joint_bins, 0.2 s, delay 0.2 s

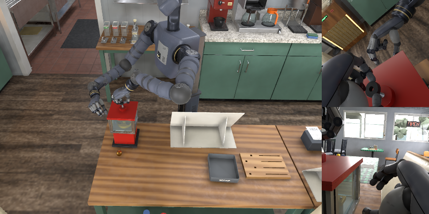R joints 34 15 -39 69 108 -53 -47, 545 55 983, -23 75 -62, 57 62 53, 41, tips 15 19 124, 24 75 125, 6 75 125, -10 40 66, -21 39 60. L joints 97 54 -108 131 52 -57 63, 450 126 1076, 0 -1 -100, -88 47 0, 12, tips 16 -28 107, 18 -65 108, 6 -45 63, -10 -43 56, -22 -41 51. Torso joints 815. Base. Camera 759 1207 2000, -35 -67 -65, -89 46 1

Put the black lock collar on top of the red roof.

128 128 128 128 128 128 128 109 128 128 128 128 128 128 128 128 128 128 128 128 128 128 128 125 131 128 131 120 130 130 0 128 128 128 128 128 128 128 128 128 128 128 128 128 128 128 128 128 128 128
